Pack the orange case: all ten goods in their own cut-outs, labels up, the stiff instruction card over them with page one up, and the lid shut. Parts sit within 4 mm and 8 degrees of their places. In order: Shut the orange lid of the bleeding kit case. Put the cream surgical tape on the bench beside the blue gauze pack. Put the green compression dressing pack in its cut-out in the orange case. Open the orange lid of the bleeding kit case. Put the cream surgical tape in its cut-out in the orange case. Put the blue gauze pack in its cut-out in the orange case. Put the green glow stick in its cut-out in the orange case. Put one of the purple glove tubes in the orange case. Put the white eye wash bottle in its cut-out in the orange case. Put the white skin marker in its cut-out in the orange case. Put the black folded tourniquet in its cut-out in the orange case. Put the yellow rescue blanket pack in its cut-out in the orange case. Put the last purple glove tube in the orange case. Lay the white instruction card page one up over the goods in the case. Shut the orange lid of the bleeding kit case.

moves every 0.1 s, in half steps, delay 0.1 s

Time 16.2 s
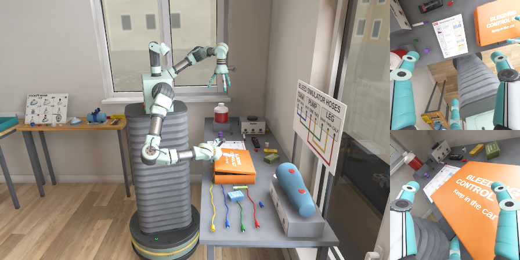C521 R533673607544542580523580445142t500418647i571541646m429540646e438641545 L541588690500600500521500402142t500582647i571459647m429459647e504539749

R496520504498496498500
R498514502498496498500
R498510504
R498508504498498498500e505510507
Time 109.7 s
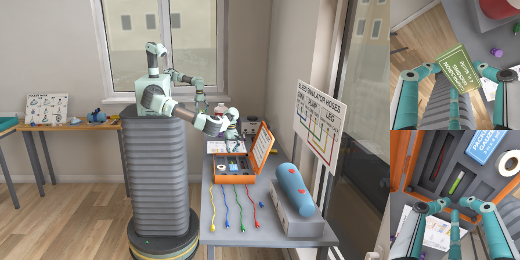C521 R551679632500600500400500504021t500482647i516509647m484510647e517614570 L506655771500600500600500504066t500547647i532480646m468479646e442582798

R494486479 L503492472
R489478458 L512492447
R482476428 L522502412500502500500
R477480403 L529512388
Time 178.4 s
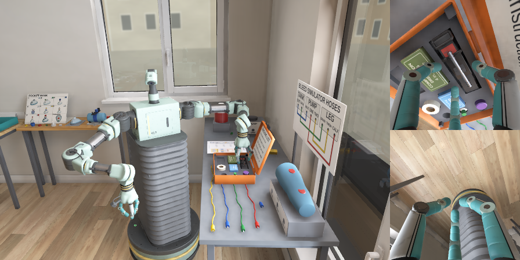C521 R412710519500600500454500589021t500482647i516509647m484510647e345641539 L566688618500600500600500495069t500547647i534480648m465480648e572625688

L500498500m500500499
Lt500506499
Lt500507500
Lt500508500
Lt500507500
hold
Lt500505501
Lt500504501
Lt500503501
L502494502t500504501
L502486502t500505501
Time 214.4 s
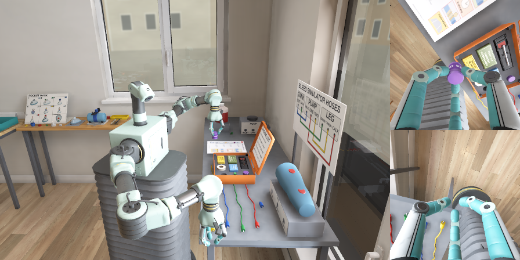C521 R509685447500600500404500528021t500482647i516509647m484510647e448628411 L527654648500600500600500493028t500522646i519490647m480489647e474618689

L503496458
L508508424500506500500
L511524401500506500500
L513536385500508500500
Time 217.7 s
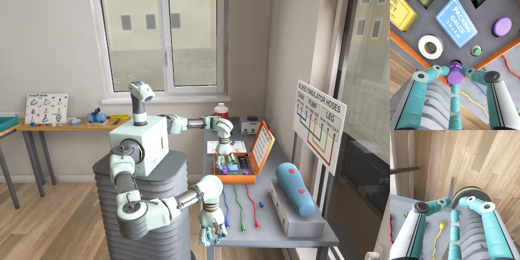C521 R509685446500600500404500528021t500482647i516509647m484510647e448628411 L535682582500600500598500478028t500522646i519490647m481489646e524639650

L498514500
L498514502
L498514502
L498512502
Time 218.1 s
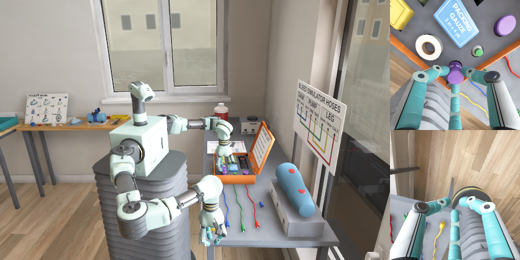C521 R509685446500600500404500528021t500482647i516509647m484510647e448628411 L535685582500600500598500478028t500522646i519490647m481489646e524640650

L498512502
L498512502
L498514502
L500514502
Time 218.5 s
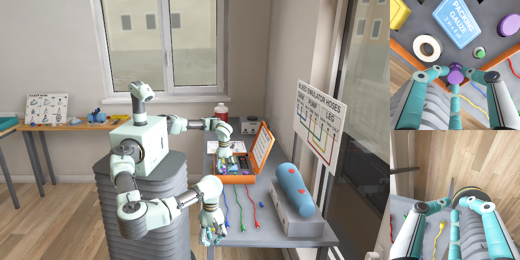C521 R509685446500600500404500528021t500482647i516509647m484510647e448628411 L535687582500600500598500478028t500522646i519490647m481489646e523642651

L500514502
L500512502
L498512502
L498512500
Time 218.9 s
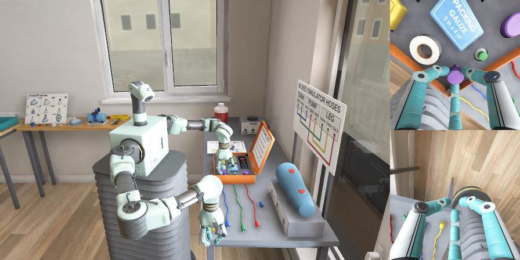C521 R509685446500600500404500528021t500482647i516509647m484510647e448628411 L535690583500600500598500478028t500522646i519490647m481489646e523643651

L498508500
L498504500
hold
hold
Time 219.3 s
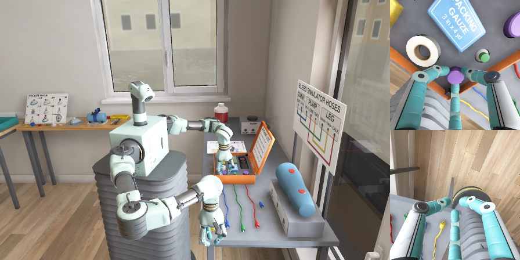C521 R509685446500600500404500528021t500482647i516509647m484510647e448628411 L535691582500600500598500478028t500522646i519490647m481489646e523644651

hold
Lt500494498i495504498m505505498
Lt500498499i498501499m502502499
Lt500501500i501500500m499500500
Lt500502500i502499500m498499500
Lt500503500i503499500m497498500
Li502499500
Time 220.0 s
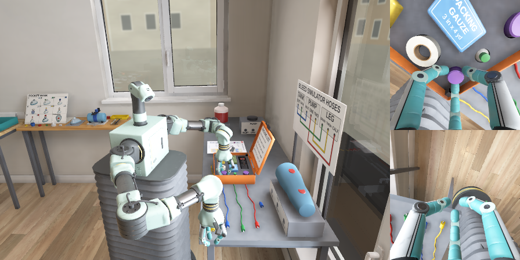C521 R509685446500600500404500528021t500482647i516509647m484510647e448628411 L535691583500600500598500478033t500526647i522489647m479488646e523644651

hold
Lt500500499
Lt500499500m497499500
L498496500
L498492500
L496484500
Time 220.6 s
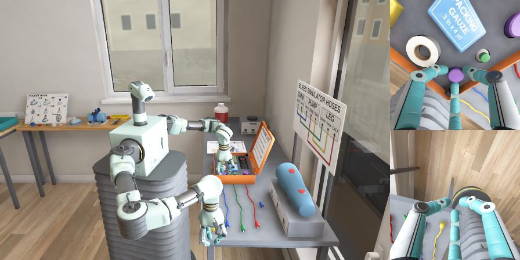C521 R509685447500600500404500528021t500482647i516509647m484510647e448628411 L535691583500600500598500478035t500525647i522489647m478487646e523644651

L496474498
L496452500i501499500m500500501
L500436504500498500500t500501500
L502438520500486500500
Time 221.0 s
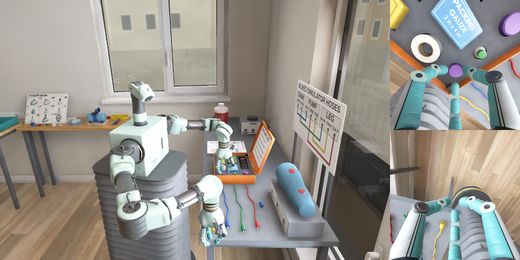C521 R509685446500600500404500528021t500482647i516509647m484510647e448628411 L535685582500600500598500478036t500525647i523488647m476487647e524640651

L502454536500474500500i500499500
L504476553500462500500
L505488561500456500500
L505496567502452500500
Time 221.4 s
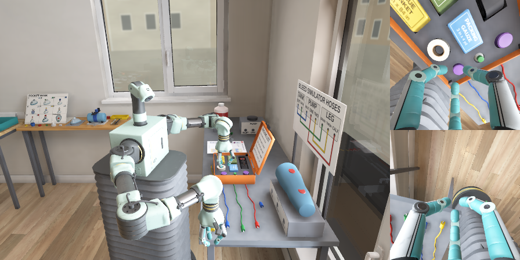C521 R509685446500600500404500528021t500482647i516509647m484510647e448628411 L536679591500600500600500499037t500526647i523487647m477487647e520637656

L504498569502450500500
L504500571500450500500
L502500571500450500500
L504500571500452500500
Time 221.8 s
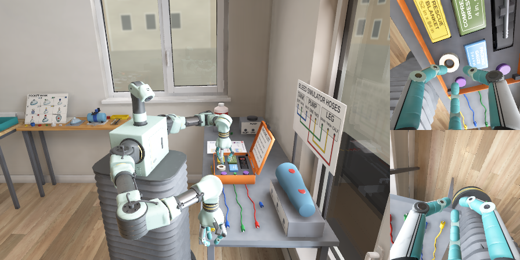C521 R509685447500600500404500528021t500482647i516509647m484510647e448628411 L537679602500600500596500528037t500526647i523487647m477487647e512636665

L504498569500452500500
L504498569500452500500
L504496569500450500500
L502496571502450500500
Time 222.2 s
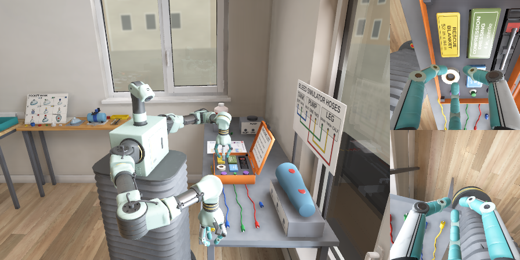C521 R509685447500600500404500528021t500482647i516509647m484510647e448628411 L538679613500600500586500551037t500526647i523487647m477487647e504634673

L500496570502452500500
L502496571500452498500
L504496569500452498500
L502498569500452500500
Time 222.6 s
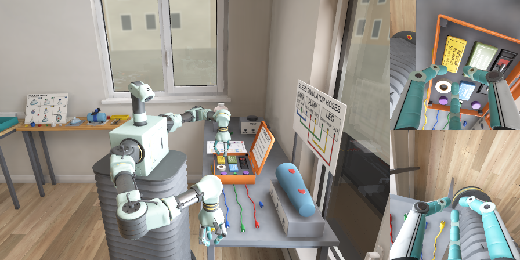C521 R509685447500600500404500528021t500482647i516509647m484510647e448628411 L538679626500600500566500575037t500526647i523487647m477487647e495630679

L502500569500450500500
L502502571500450500500
L504502571500450500500
L504502571500452500500
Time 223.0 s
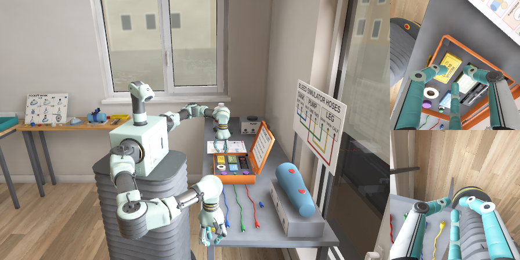C521 R509685447500600500404500528021t500482647i516509647m484510647e448628411 L539680636500600500545501589037t500526647i523487647m477487647e487625684

L506502571502452500500
L504502571502452500500
L504504571502452498500
L502504569500452498500
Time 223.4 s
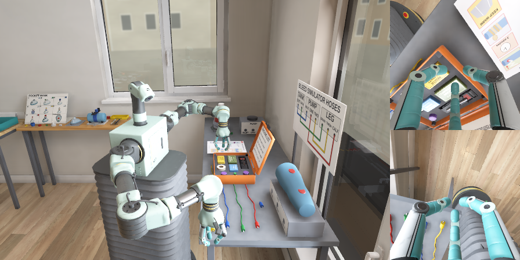C521 R509685447500600500404500528021t500482647i516509647m484510647e448628411 L540681648499600500519500598037t500526647i523487647m477487647e481620686

L500504568500450498500
L501504566500450500500
L503506567500452500500
L503508567500452500500
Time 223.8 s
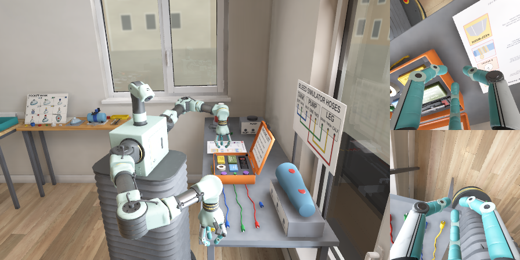C521 R509685447500600500404500528021t500482647i516509647m484510647e448628411 L540682659500600500490500600037t500526647i523487647m477487647e476616688

L505512567500452500500
L503512567500450500500
L503514565502450498500
L503512565502452498500
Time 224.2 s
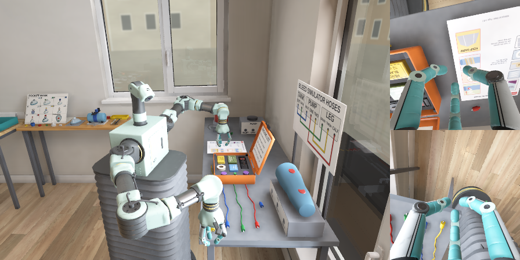C521 R509685447500600500404500528021t500482647i516509647m484510647e448628411 L541684670500600500463500593037t500526647i523487647m477487647e474614688

L503514565502452500500
L503514565500452500500
L503516565500450500500
L501516564500452498500
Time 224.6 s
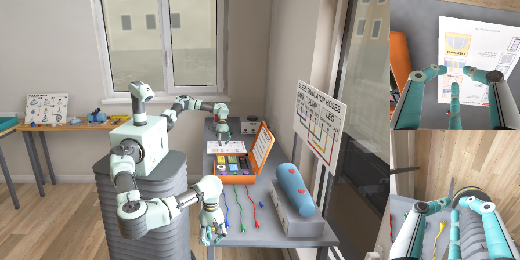C521 R509685447500600500404500528021t500482647i516509647m484510647e448628411 L542688683500600500436500577037t500526647i523487647m477487647e473614689

L501518564502452498500
L499522560502454500500
L502526553500458500500
L500536534500472500500
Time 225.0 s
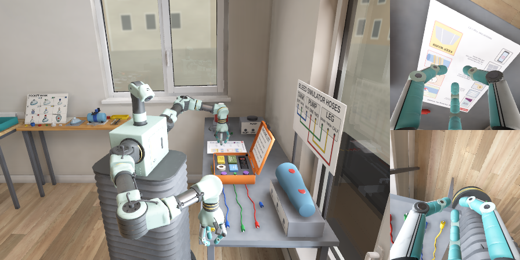C521 R509685447500600500404500528021t500482647i516509647m484510647e448628411 L542691692500600500420500560037t500526647i523487647m477487647e474615688

L500540516
L498532504
L498516498
hold
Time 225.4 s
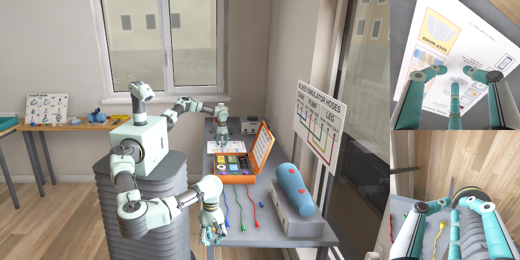C521 R509685447500600500404500528021t500482647i516509647m484510647e448628411 L543697694500600500416500555037t500526647i523487647m477487647e476617688

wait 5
L498496498
hold
hold
L496498498t500508500i507496500m494496500
L496502498t500516500i514492500m487492500
L496504500t500523500i520488500m480488500
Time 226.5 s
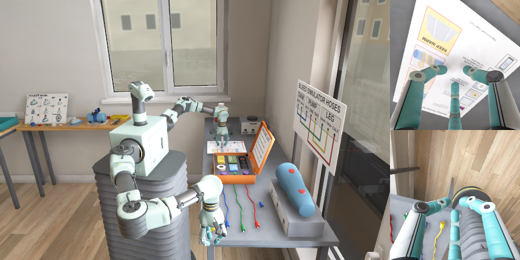C521 R509685447500600500404500528021t500482647i516509647m484510647e448628411 L543697694500600500416500555049t500533647i528484647m472484647e476617688

L498504500t500519500i517490500m483490500
L498504500i511493499m489494499
L498496498m494497499
Li504498499m496498499
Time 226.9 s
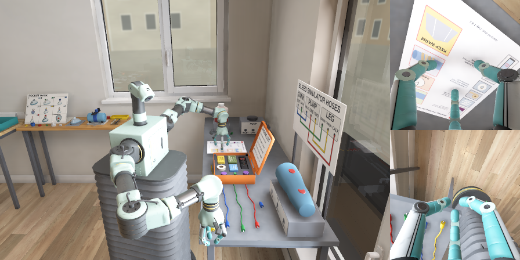C521 R509685447500600500404500528021t500482647i516509647m484510647e448628411 L543698694500600500416500555086t500552647i544475647m457475647e476617688

Li503498500m496498500
Li501500500m499499500
L496496500i499500500m501500500
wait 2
L498498500
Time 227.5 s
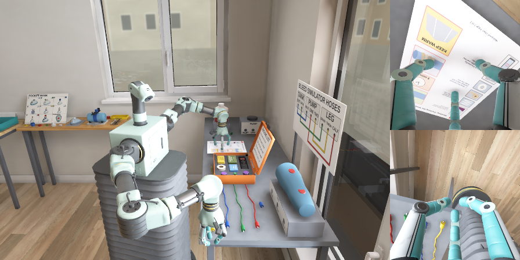C521 R509685447500600500404500528021t500482647i516509647m484510647e448628411 L543698694500600500416500555089t500552647i545474646m455474646e476617688

L496500500
L490500499
L478500500
L470500501
L466500500
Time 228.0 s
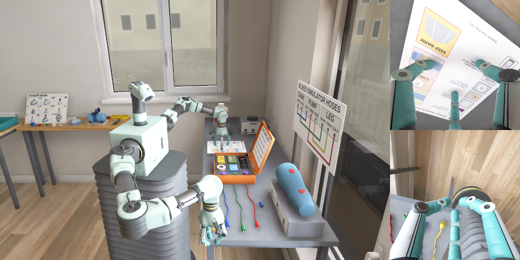C521 R509685447500600500404500528021t500482647i516509647m484510647e448628411 L540698694500600500416500555089t500552647i545473646m455473646e474616689

L464500500m500501501
L464500502i501501501
L464500502i501502501
L464500502
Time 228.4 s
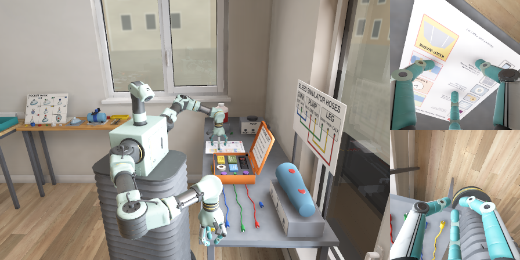C521 R509685447500600500404500528021t500482647i516509647m484510647e448628411 L535698694500600500416500555089t500552647i545473647m454473647e470612689

L464500500m501502500
L464500502
L464500500m502502500
L466500502i501501500
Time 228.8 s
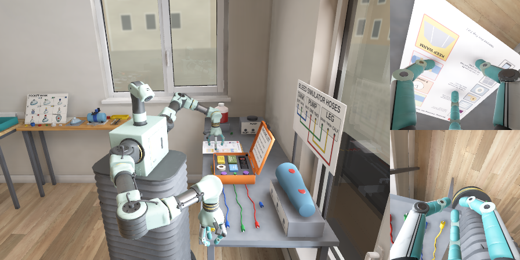C521 R509685447500600500404500528021t500482647i516509647m484510647e448628411 L530698694500600500416500555089t500552647i545474647m454474647e466608690

L474500499
hold
hold
hold
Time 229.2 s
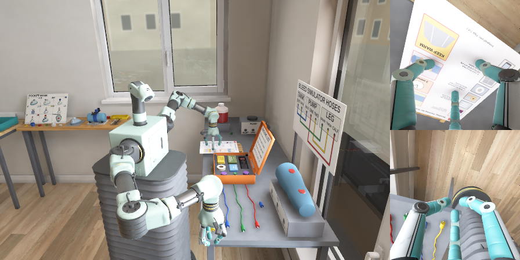C521 R509685447500600500404500528021t500482647i516509647m484510647e448628411 L526698694500600500416500555088t500552647i545474647m455474647e464606690

hold
L496476502500500500500t500493500i494503500m507504500
L489454507498498498500t500488500i490505500m510506500
L469434525495498489500t500488500i489505500m510506500
L445432544488500481500t500488500i489506500m511506500
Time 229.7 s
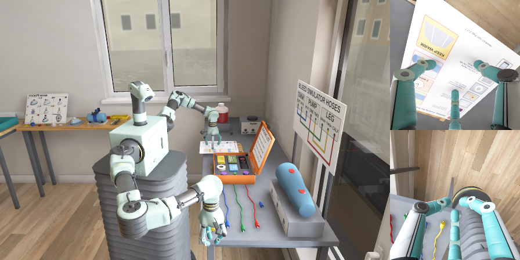C521 R509685447500600500404500528021t500482647i516509647m484510647e448628411 L526694695501600500416501554073t500544647i539478647m462478647e461603690

L420446566483500472500t500488500i489506500m511506500e387470500
L405460578477500467500t500497499i497502499m503502499e373492498
L396470585476500465500t500493498i492505498m508504498e372514496
L394476585476500463500t500499500i499501500m501501500e382532495
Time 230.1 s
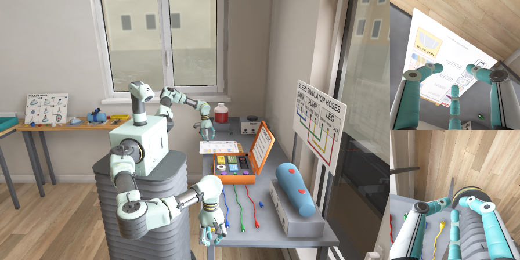C521 R509685447500600500404500528021t500482647i516509647m484510647e448628411 L513686705516598490417519553052t500534647i530483647m471483647e441600689

L403486578476500463500t500495499i495503499m506503499e398550495
L416500569476500461500t500499501i499501501m500500501
L438526551476500461500t500498499i497502499m503502499
L460550536476500463500t500501501i501499501m499499501
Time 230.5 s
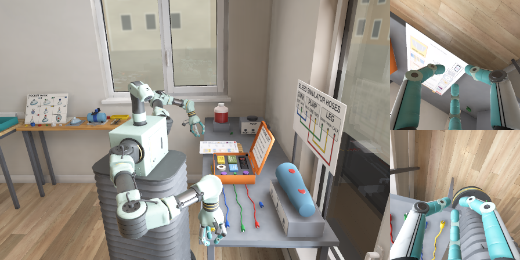C521 R509685447500600500404500528021t500482647i516509647m484510647e448628411 L497685719539589475425546548043t500530646i526485646m475485646e426610688

L480568518478500465500i500500501
L493574507479500468500t500501501i501499501
L498566500483500472500
L498550498488500479500
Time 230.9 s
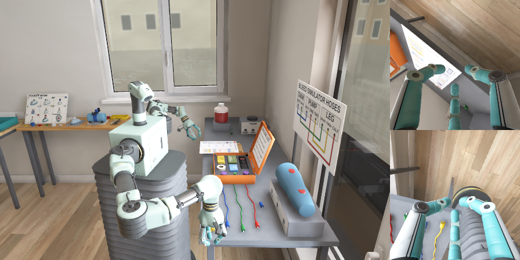C521 R509685447500600500404500528021t500482647i516509647m484510647e448628411 L496695721554577465435564541044t500531647i526485647m474485647e424626689

L498528498493500487500
L498512500497500494500
hold
hold
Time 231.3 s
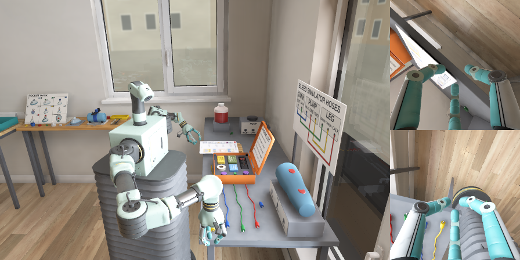C521 R509685447500600500404500528021t500482647i516509647m484510647e448628411 L496700721560571462440571538044t500530647i526485647m474485647e425632688

hold
L511496487
L525496477
L538496470
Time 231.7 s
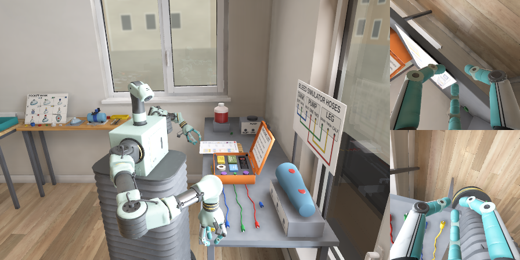C521 R509685447500600500404500528021t500482647i516509647m484510647e448628411 L497700720560571462440571538044t500530647i526485647m474485647e425632688

L542494468e502502500
L542494470
L537496474
L524498485
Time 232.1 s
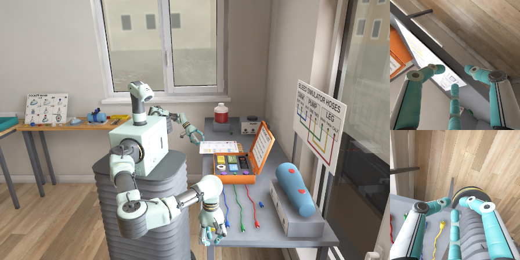C521 R509685447500600500404500528021t500482647i516509647m484510647e448628411 L504700715560571462440571538044t500530647i526485647m474485647e426632689

hold
L502496496
L498496498
hold
